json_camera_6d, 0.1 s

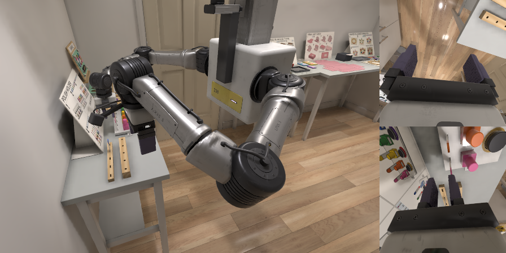R -402 -60 1000, 1 84 54, 94 -19 27, 24. L -130 30 543, 0 85 53, -47 -47 75, 94. Base. Camera 601, 0 -85 -53
{"right": {"position": [-0.402, -0.060, 1.000], "rotation": [-0.331, -0.502, 0.799, 0.944, -0.186, 0.274], "gripper": 0.024}, "left": {"position": [-0.130, 0.030, 0.543], "rotation": [-0.882, 0.252, -0.400, -0.472, -0.471, 0.745], "gripper": 0.094}, "base": [0.000, 0.000, 0.000]}

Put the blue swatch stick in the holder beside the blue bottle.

{"right": {"position": [-0.391, -0.033, 0.956], "rotation": [-0.331, -0.500, 0.800, 0.943, -0.186, 0.275], "gripper": 0.024}, "left": {"position": [-0.130, 0.030, 0.543], "rotation": [-0.881, 0.251, -0.400, -0.472, -0.471, 0.745], "gripper": 0.094}, "base": [0.000, 0.000, 0.000]}
